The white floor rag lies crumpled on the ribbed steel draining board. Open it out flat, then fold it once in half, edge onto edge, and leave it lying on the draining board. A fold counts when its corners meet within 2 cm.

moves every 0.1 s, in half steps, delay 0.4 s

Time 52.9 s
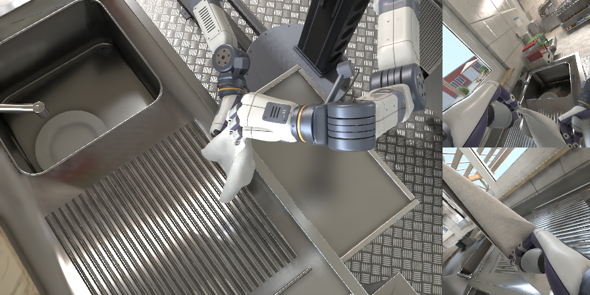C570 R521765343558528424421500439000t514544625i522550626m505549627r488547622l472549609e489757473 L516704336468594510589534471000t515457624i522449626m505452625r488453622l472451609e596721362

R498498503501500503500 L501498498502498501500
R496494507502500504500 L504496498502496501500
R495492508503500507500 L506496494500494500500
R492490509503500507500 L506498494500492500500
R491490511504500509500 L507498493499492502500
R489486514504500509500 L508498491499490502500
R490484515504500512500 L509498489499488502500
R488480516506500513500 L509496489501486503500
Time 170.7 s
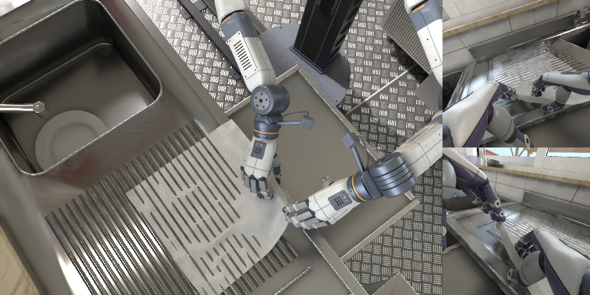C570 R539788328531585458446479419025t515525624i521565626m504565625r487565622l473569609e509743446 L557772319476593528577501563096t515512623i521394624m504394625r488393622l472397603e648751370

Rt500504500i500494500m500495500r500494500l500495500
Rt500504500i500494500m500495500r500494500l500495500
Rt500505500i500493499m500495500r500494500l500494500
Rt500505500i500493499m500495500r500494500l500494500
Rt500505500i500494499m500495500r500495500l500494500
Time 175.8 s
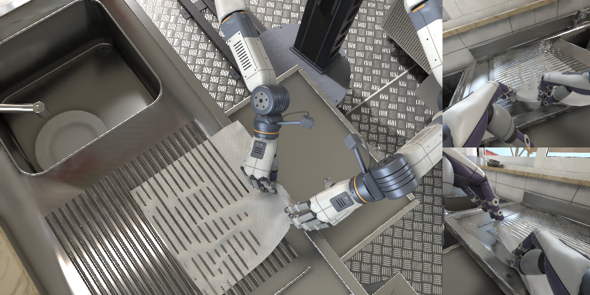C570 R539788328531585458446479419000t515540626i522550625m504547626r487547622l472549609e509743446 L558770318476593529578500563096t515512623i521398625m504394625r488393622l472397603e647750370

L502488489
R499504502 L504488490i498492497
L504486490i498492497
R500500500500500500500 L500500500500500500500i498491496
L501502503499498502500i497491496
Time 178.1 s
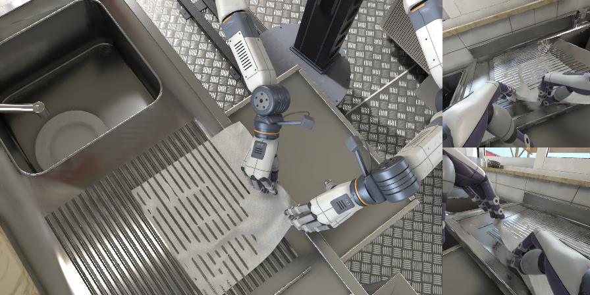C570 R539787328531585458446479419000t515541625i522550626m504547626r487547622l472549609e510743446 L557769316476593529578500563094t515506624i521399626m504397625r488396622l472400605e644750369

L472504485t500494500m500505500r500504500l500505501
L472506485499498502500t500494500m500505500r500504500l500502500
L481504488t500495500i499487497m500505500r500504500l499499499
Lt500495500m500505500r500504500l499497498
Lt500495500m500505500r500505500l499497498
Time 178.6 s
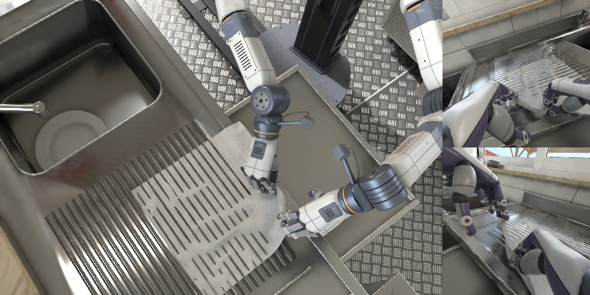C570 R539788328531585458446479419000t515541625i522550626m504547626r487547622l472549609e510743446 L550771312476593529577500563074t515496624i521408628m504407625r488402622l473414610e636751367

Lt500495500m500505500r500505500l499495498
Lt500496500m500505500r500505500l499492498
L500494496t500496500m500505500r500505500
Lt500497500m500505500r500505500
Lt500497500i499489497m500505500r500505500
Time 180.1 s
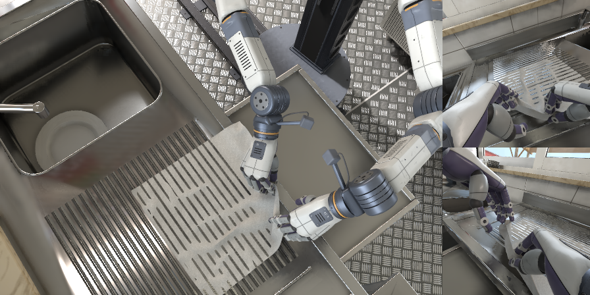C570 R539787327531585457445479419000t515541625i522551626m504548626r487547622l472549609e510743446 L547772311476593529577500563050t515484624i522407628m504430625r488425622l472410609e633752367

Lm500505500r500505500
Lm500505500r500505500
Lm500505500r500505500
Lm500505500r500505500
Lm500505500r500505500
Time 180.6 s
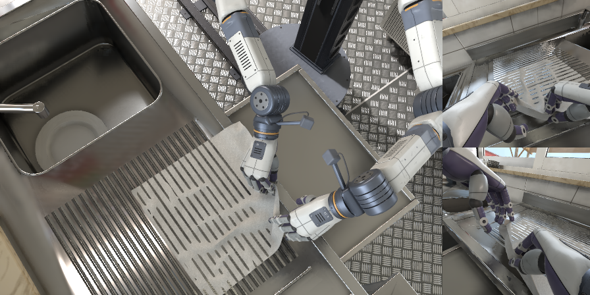C570 R539787327531585457445479419000t515541625i522551626m504548626r487547622l472549609e510743446 L547772311476593529577500563047t515485624i522407628m504438625r488434622l472410609e633752367

Lm500505500r500505500
Lm500505500r500506500
Lm500505500r500506500
Lm500505500r500506500
Lt500493499i499494498m500500499r500483500
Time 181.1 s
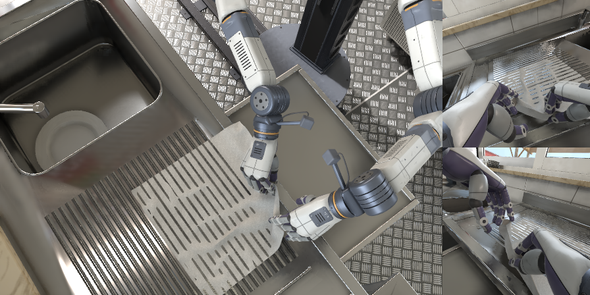C570 R539787327531585457445479419000t515541625i522551626m504548626r487547622l472549609e510743446 L547772311476593529577500563043t515485624i522407628m504446625r488441622l472410609e633752367

Lt500496500i499494498m500502500r499489500l500502500
Lt500495500r500506499l500504500
Lt500496500r500507499l500505500
Lt500496500i500490497r500507499l500505500
Lt500496501i500490497r500506500l500505500
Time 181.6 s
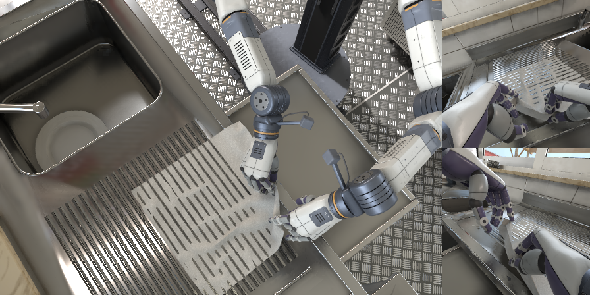C570 R539787327531585457445479419000t515541625i522551626m504548626r487547622l472549609e510743446 L547772311476593529577500563036t515481624i522409628m504452625r488439622l472410609e633752367

Lt500497501i500490497r500505500l500505500
Lt500496500i499485496r500506500l500505500
Lt500494500l500505500
Lt500494500l500505500
Lt500495500l500505500
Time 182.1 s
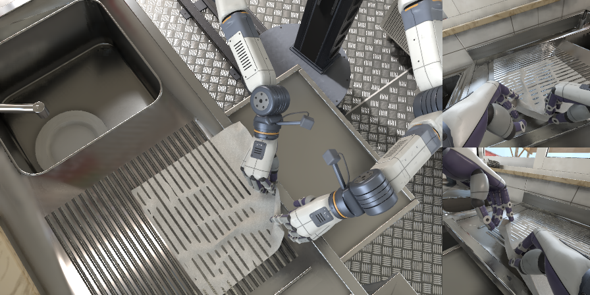C570 R539787328531585457446479419000t515541625i522551626m504548626r487547622l472549609e510743446 L547772311476593529577500564029t515476625i522411629m504454626r487448622l472419609e633752367

Lt500494500l500505500
Lt499495500l500505500
Lt499495500l500505500
Lt500495500l501505500
Lt500495500l501505500
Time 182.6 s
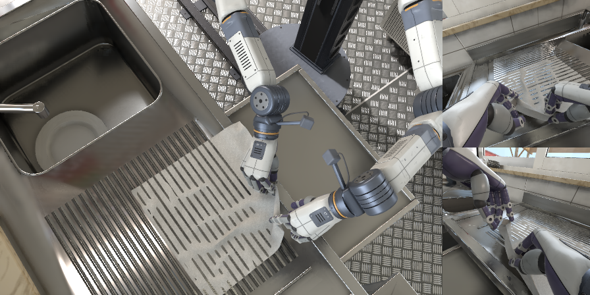C570 R539787327531585457445479419000t515541625i522551626m504548626r487547622l472549609e510743446 L547772311476593529577500564022t516468625i521409628m504454626r487453622l472427609e633752367

Lt500494500l500505500
Lt500493500l500505500
Lt500493499l500505500
Lt500493499i500488497m500502499r500495501l500501500
Lt501487496i499495499m500504498r500479500l501492500
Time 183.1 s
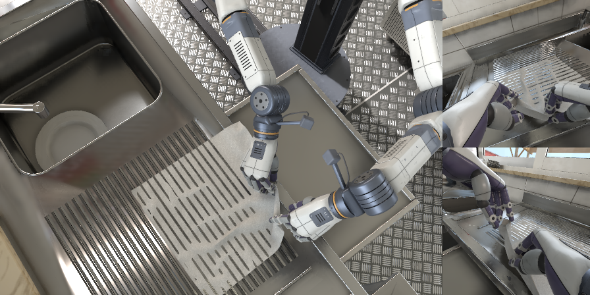C570 R539787327531585457445479419000t515541625i522551626m504548626r487547622l472549609e510743446 L547772311476593529577500564016t515461625i521409628m504453626r487453622l472434609e633752367

Lt500496499i499491498m500502499r500488500l500499500
Li499493497r500507499l501506500
Li499493497r500506500l500506500
Li499492497r501507499l501506500
Li500490497r501506500l500506500
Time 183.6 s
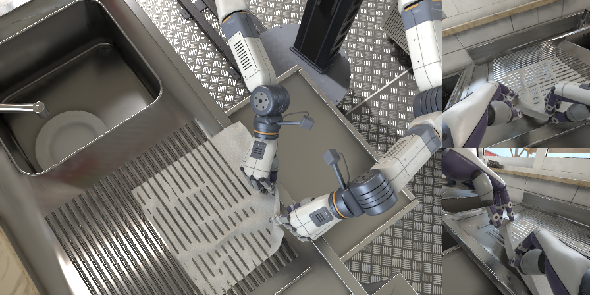C570 R539787327531585457445479419000t515541625i522551626m504548626r487547622l472549609e510743446 L547772311476593529577500564006t516452624i522409628m504452626r487441622l472434609e633752367

Lr500506500l500506500
Ll500506500
Lt499495498i499487497m500502498r499486500l499495501
Lt500487495i499492498m500504497r500478500l500481500
Lt501480491i499497499m501506496
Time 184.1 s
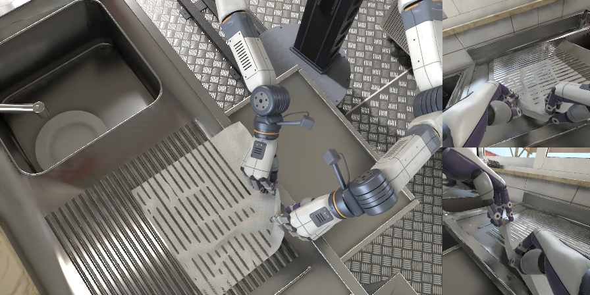C570 R539787328531585457446479419000t515541625i522551626m504548626r487547622l472549609e510743446 L547772311476593529577500564006t517453625i521411629m504453626r487451622l472445610e633752367

Lt501483492i499499499
Lt500490495
Lt499497498
Lt499499500m500502500
hold
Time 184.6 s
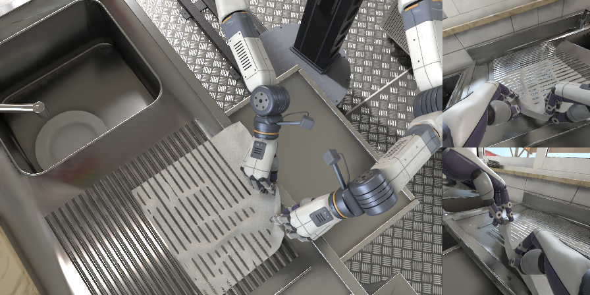C570 R539788328531585458446479419000t515541625i522551626m504548626r487547622l472549609e510743446 L547772311476593529577500564000t518438619i521414629m505457623r487432622l472430610e633752367

hold
Lt499498499
hold
hold
Lm500501499
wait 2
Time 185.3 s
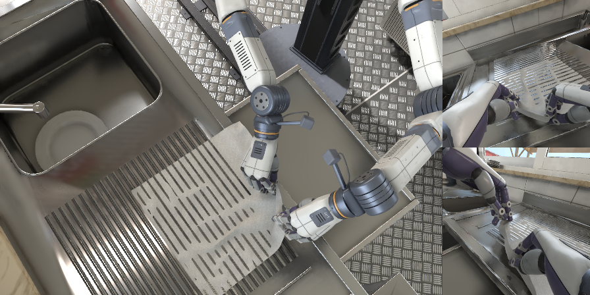C570 R539788328531585458446479419000t515541625i522551626m504548626r487547622l472549609e510743446 L547772310476593529577500564000t518434617i521417629m505458623r487431622l472428610e633752367

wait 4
L501502503
L500506504
L498508506
L498508506
L497510508
L496510507
hold
hold
L499502502
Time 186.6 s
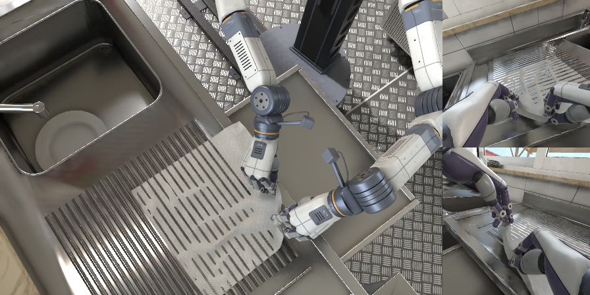C570 R539788328531585458446479419000t515541625i522550626m504548626r487547622l472549609e510743446 L547774312475593528577501564000t518434617i520414629m505458623r487431622l472428610e635753367

hold
hold
hold
hold
hold
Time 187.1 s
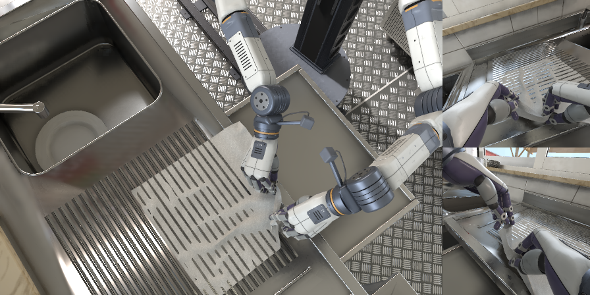C570 R539788328531585458446479419000t515541625i522550626m504548626r487547622l472549609e510743446 L546775312475593528577501564000t518434617i520413629m505458623r487431622l472428610e635753367

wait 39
L507494504501500503500
Rt505540478i496477488m501489493 L512490507502502504500t498510504i500496499m499492502r500495500l500496500
Rt505542476i496475487m501488492 L517486511503502502500t497538510i500492498m498470505r500486501l500487500
L516486512503502502500t496554508i501494497m499454503r500479500l500479498
Rt505542476 L516486512505500503500t498550504i501492497m499458501r500482499l501485498
L516488512505500503500t500534498m501478498
L516488512505502503500i500499499m501492499l501497499
L514488511i500501499m501498499
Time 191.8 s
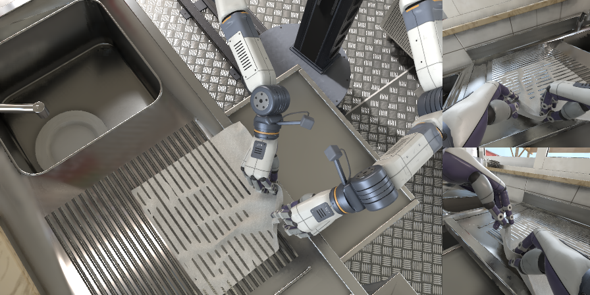C570 R539788328531585458446479419000t516542625i522550626m505548626r487547622l472549609e510743446 L548773314474592530577501563016t516456625i520410628m503439627r487421623l472419610e638753368

L509490508i500502499l500498499
L503496502502500501500
hold
Li500499500
hold
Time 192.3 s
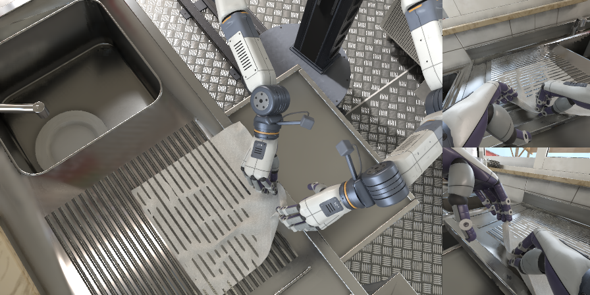C570 R539788328531585458446479419000t516542625i522550626m505548626r487547622l472549609e509743446 L552770317472590533578501563078t515499624i521407625m504407626r487407621l473406607e642752369

hold
hold
Li499499500
R499502502
hold
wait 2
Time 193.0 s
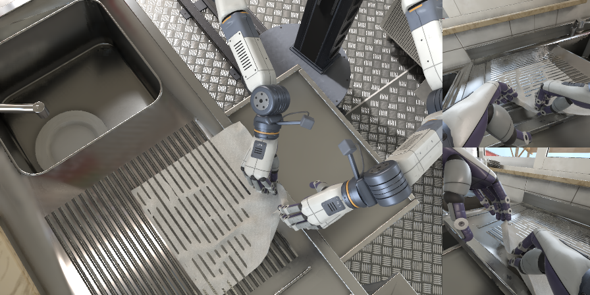C570 R539788328531585458446479419000t516542625i522550626m505548626r487547622l472549609e510743446 L552769317472590534578501563078t515500624i521407625m504407625r487407621l473408608e642752369

L500498500
L499496497i501499501
L500492496
L500492493
L501492491
L501492491i500499499
L501490491
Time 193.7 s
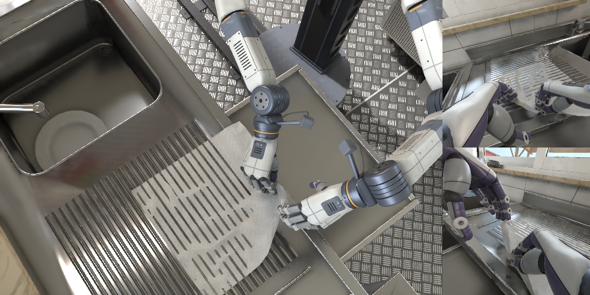C570 R539788328531585458446479419000t516542625i522550626m505548626r487547622l472549609e509743446 L552769317472590534578501563079t515500624i521406626m504407625r487407621l473408608e641752368

L501490491i500497499
L501488491
L502486489i499495499
L500484488i499494498
L500484488
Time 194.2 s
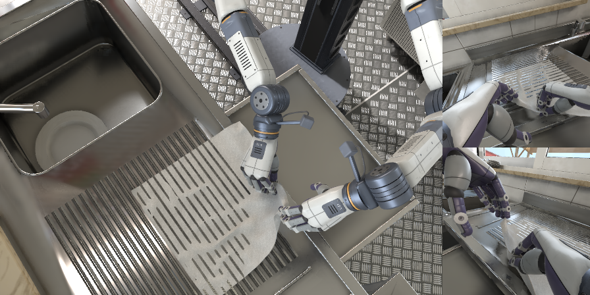C570 R539787328531585457446479419000t516542625i522551626m505548626r487547622l472549609e509743446 L552768316472590534578500562077t515500624i521410626m504407625r487407621l473408608e640751368

L503482488i499492498
L504480486
L503482488i500495499
L500492493i500502501
L500494493i501504501
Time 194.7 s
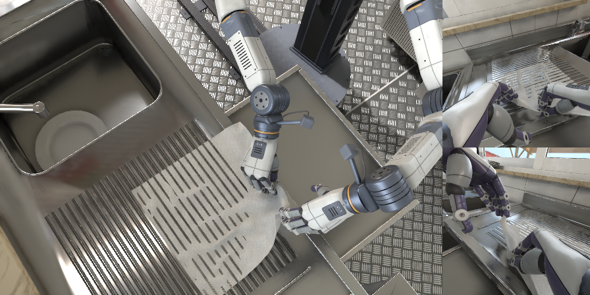C570 R539787328531585457446479419000t516542625i522551626m505548626r487547622l472549609e509743446 L552767314473590535579499562076t515500624i521411626m504407625r487407621l473407608e638751367

L500494493
L500492493
L502492494
L502492494
L502492494
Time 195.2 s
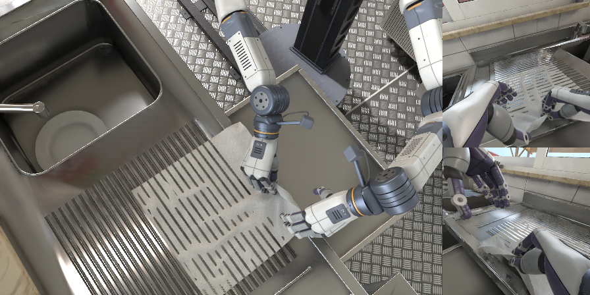C570 R539788328531585458446479419000t516542625i522551626m505548626r487547622l472549609e509743446 L552763312472590534578501563079t515500624i521406625m504407625r487407621l473407608e636749367

L502492494
L502492494
L502492494
L502492494
L500492493
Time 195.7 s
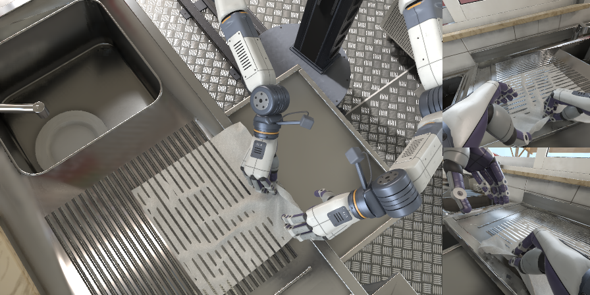C570 R539788328531585458446479419000t516542625i522551626m505548626r487547622l472549609e509743446 L553761310472590534578501563078t515500624i521407625m504407625r487407621l473407608e635748366

L500492493
L500492493
hold
hold
hold
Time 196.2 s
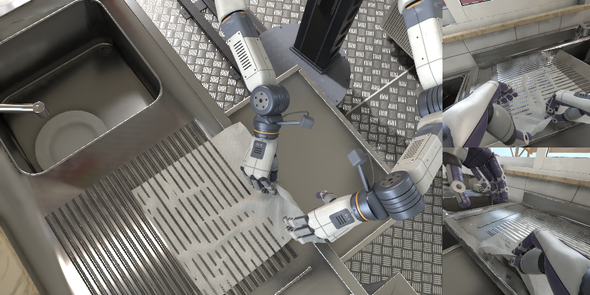C570 R539788328531585458446479419000t516542625i522551626m505548626r487547622l472549609e509743446 L553759308472590534578501563078t515500624i521407625m504407625r487407621l473407608e633747366

R502500501500498500500
R504502505e495510504
R509504508499494502500
R515506514500492504500e486516508
R516506515498490506500 Le503498499
R518506516500490504500
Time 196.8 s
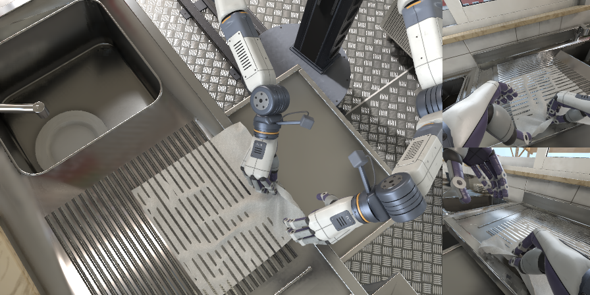C570 R539788328531585458446479418000t516542625i522551626m505548626r487547622l472549609e509743446 L553758308472590534578501563078t515500624i521407625m504407625r487407621l473407608e632746365

R518504513498490503500
R518508513501490503500 L500500500
R511506509501492503500
R506504506
R502502504499498502500
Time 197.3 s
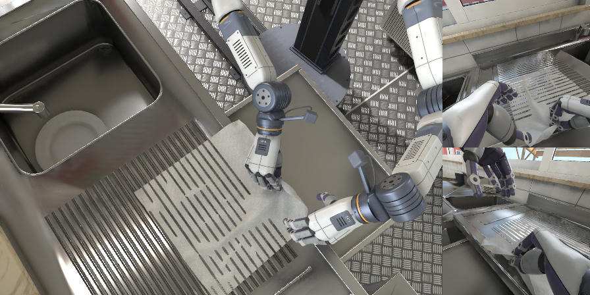C570 R543789331531586459453477415000t516542625i522551626m505548626r487547622l472549609e506745448 L553758307472590534578501563078t515500624i521407625m504407625r487407621l473407608e633746365

hold
hold
hold
hold
Rt505541477m500487493
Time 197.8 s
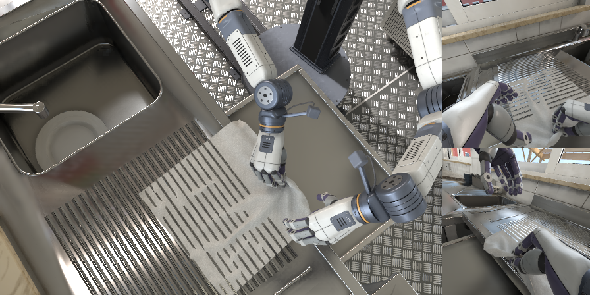C570 R545790333531586460457476413000t516542625i522551626m505548626r487547622l472549609e504746448 L553758307472590534578501563078t515500624i521407625m504407625r487407621l473407608e633745365

Rt503527486i498487494m499497496r499507501l498507501
R499498502501498498500t500497498i499510501m499510499r499521502l498516502
Rt499475500i499522501m500528500r499530501l500527500
Rt499470500i499523500m500527501r500519499
R499500502t500476500i499518498m500517500r502508498l502511499
Rt500492499m500506499r501504498l502506499
Rt500499500
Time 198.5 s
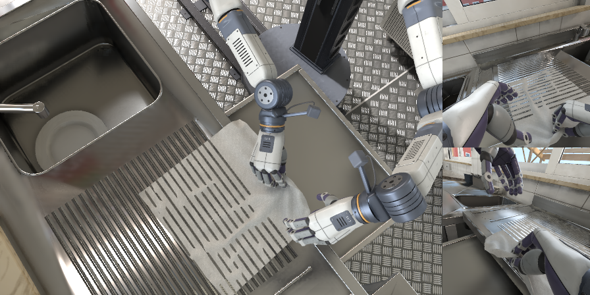C570 R545790334532586461458476413000t515542624i523556626m504554625r486561624l470561611e504746449 L553758307472590534578501563078t515500624i521407625m504407625r487407621l473407608e633745365

Ri500501500
Rr500501500
hold
R501498503
R503494507
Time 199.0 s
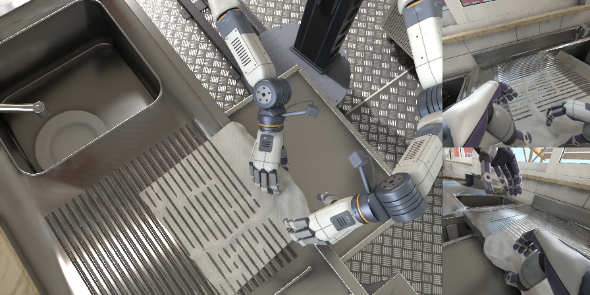C570 R545790334532586461458476412048t515515624i521578625m504578625r487578621l473580609e504746449 L553758307472590534578501563078t515500624i521407625m504407625r487407621l473407608e633745365

R503488514497502501500
R505480522498502503500
R503474528496504507500
R502468530495506511500
R499470528494508513500
R499470523494508513500
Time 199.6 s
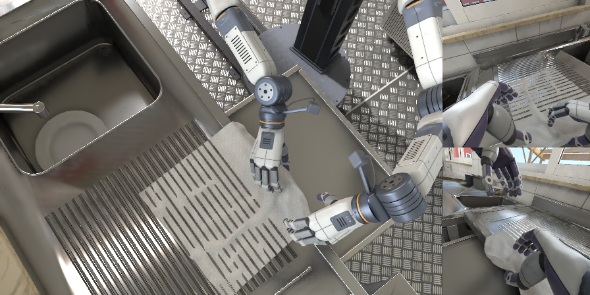C570 R545788336531586460457475413048t515516624i521578625m504578625r487578621l473580609e501745450 L553758307472590534578501563078t515500624i521407625m504407625r487407621l473407608e633745365

R495476518495508511500
R496484514497506508500
R497492508
hold
hold
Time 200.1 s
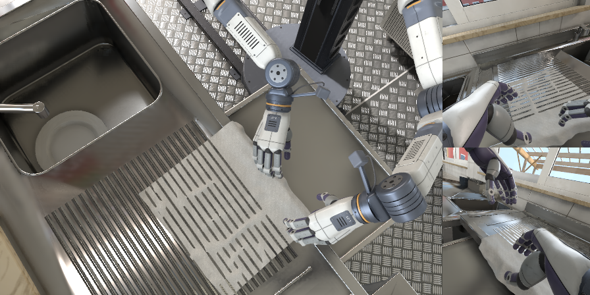C570 R545781342520587454455466417048t515516624i521578625m504578625r487578621l473580609e496741452 L553758307472590534578501563078t515500624i521407625m504407625r487407621l473407608e633745365

hold
hold
hold
hold
hold
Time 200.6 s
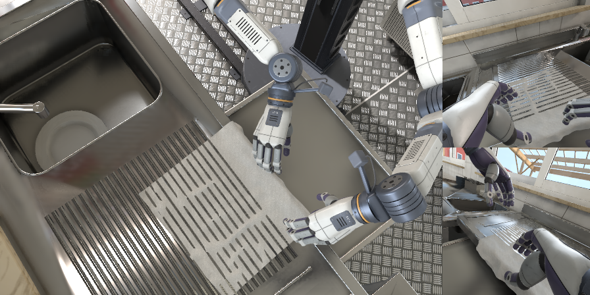C570 R544780343518587454454465418048t515516624i521578625m504578625r487578621l473580609e496740452 L553758307472590534578501563078t515500624i521407625m504407625r487407621l473407608e633745365

hold
hold
Lt510494502i500494499m500498500r500499500
Lt538473498i501484496m500486500r500493500l499496499
Lt555447483i503464484m500466495r499482497l496491496
Lt543427463i505460476m500456487r497463487l491480488
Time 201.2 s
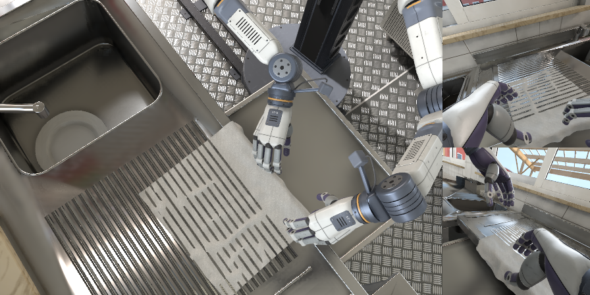C570 R544780343518587454455466418048t515516624i521578625m504578625r487578621l473580609e496740452 L553758307472590534578501563078t515500624i521407625m504407625r487407621l473407608e633745365

Lt505425454i504474483m500459478r496460480l490477482
Lt487449466i502490491r497472481l492483485
Lt483475483i501494493m500488489r498487488
Lt492493495
Lt493497500l499496496
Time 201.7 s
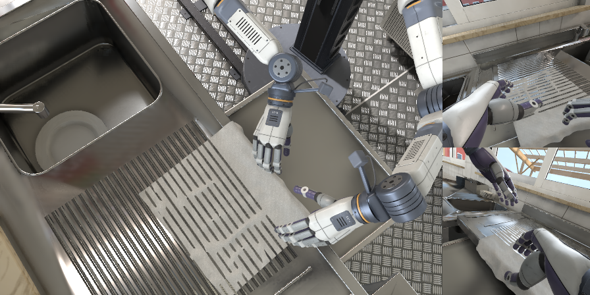C570 R544780343518587454455466418048t515516624i521578625m504578625r487578621l473580609e496740452 L553758307472590534578501563056t576435600i525366606m504365617r485376614l466391600e633745365

Rt509505501i500507500m500502501 Li500499499
Rt537524495i501525497m500514502r500509501l499502499
Rt552546481i504548486m500547497r498527500l496511498 Lt499499499l500500499
Rt541562463i504549478m501564482r497545491l491529489
Rt505564455i503532481m501549480r496548480l490533483
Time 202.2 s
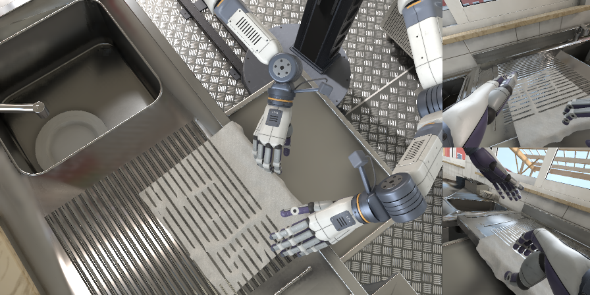C570 R544780343518587454455466418048t515516625i521578625m504578625r487578621l473580609e496740452 L553758307472590534578501563031t557397575i527357597m504346602r482356598l461380589e633745365

Rt488544468i502514489r497531483l492526481 Ll499496495
Rt490520483i501509491m500509491r499515489l496514487
Rt492507495m500507493r499507494l498507492
Rt494503500m500505495r500506494
R496500500501500503500t496502499r500505495 L500504500
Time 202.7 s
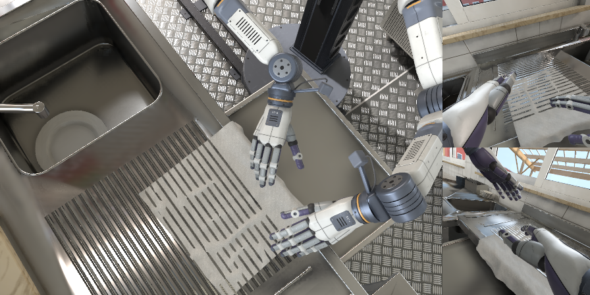C570 R544780343518587454454466418035t568591584i526636604m504645610r484631609l463612596e496740452 L553758307472590534578501563030t555396574i527357597m504346602r482355598l461382591e633745365

R490502501t498501500r500503497 L499506502498498499500
R480502502502500504500 L493516503494496498500
R469504504505500503500 L490524505492496497500
R455506504508502505500 L484536506490494496500
R442510506509502508500 L481544504487492494500
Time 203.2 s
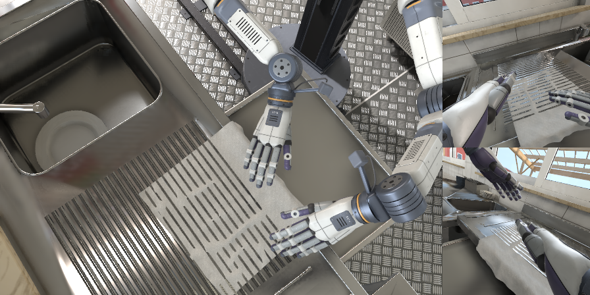C570 R544780343517587454455465418029t556604574i526643597m504653602r483644598l460623585e496740452 L553758307472590534578501563030t555396574i527357597m504346602r482355598l461379588e633746365

R435514506511500509500e476500516 L476550504484492495500
R432514507511500509500e475518517 L473554504483492494500
R436516507511500509500 L472556503484492495500e506518506
R436518507512502510500e484508514 L468556501484490495500
R440520505512500510500 L468554501483490494500
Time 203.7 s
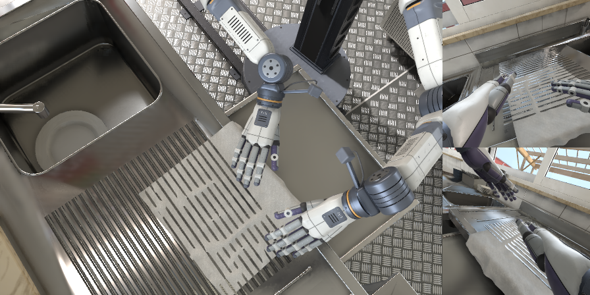C570 R533782345513590458456468416029t556604574i526643597m504653602r483645597l460623585e491738455 L550766308473593525575504567030t555396574i527357597m504346602r482355598l461379588e636750367

R442526506512500510500 L466556505483490494500
R441528503510500511500 L466556505483490494500
R441528503510502511500e494510506 L465556504483490494500
R444532502511502509500e496528507 L465556504483492494500
R444536502509502508500 L466556502484490495500
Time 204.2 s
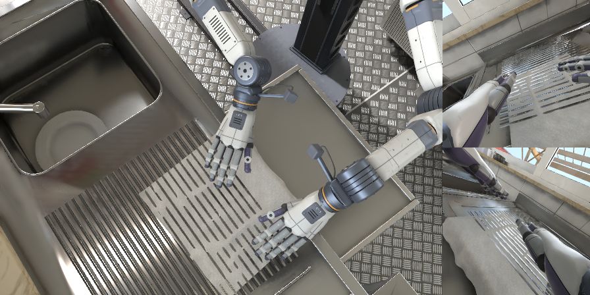C570 R518786346505595468458473413029t556604574i526643597m504653602r483645597l460623585e487740458 L542780308477597509570510571030t555396574i527357597m504346602r482355598l461379588e635754368

R448540500509500508500 L464556501485490493500
R449540498506500509500 L463552498485490493500
R460540500506500509500 L466544497487492494500
R468534501 L473536497489494495500
R478524500504500505500 L482524498492496497500
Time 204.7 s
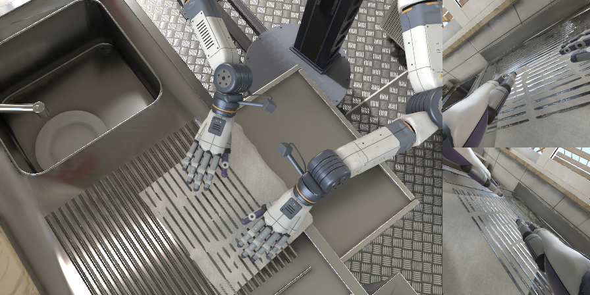C570 R503794347497597476459477412029t556604574i526643597m504653602r483645597l460623585e486744459 L534794308482598494564516575030t555396574i527357597m504346602r482355598l461379588e630761369

R486516500 L489518498495496497500
R493508500
hold
hold
hold
